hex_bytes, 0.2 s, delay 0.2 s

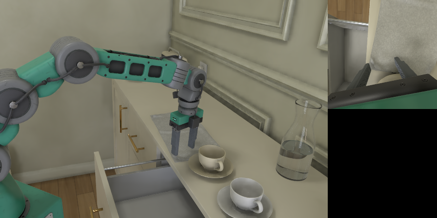R 89 523 885, -3 100 4, 77 0 64, 69. Camera 1418, 2 39 92, 100 -4 0

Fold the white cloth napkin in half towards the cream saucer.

81183686C80080080058B
